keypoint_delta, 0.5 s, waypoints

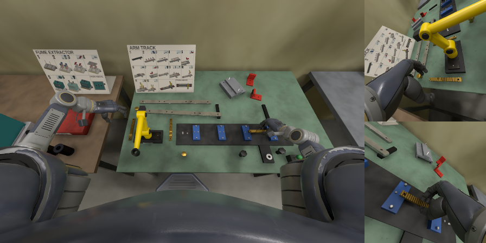R 458 686 303, -4 100 4, 4 -4 100, 12, tips 15 32 124, 23 58 125, 6 60 124, -10 43 56, -22 42 51. L -351 613 346, 0 100 0, -87 0 -50, 62, tips 15 -8 124, 24 -85 125, 7 -85 125, -10 -40 66, -21 -39 59. Base. Head 0 62. Camera 746, 0 88 47, 100 0 0

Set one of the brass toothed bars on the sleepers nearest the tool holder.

R500512500500500512500500488t503512497i499492497m500496498r500498501l500500500 L499500501497501497506501501t500500500i500500500m500500500r500500500l500500500 B501500500 E503496
